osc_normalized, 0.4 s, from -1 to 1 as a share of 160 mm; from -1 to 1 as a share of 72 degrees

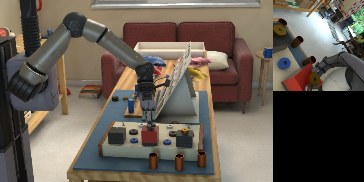R 519 -165 124, 0 -2 -100, 16 -99 2, 23, tips 12 21 104, 20 56 105, 6 58 105, -8 34 55. Base. Camera 664 -1568 718, -13 94 -31, 99 13 -3

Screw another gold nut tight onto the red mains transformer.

[0.007, -0.003, 0.001, 0.001, 0.001, -0.290, 0.95, 0.017, 0.175, -0.062, -0.014, -0.086, -0.034, -0.007, -0.082, -0.034, -0.005, 0.000, -0.015, 0.000, 0.000, 0.000]
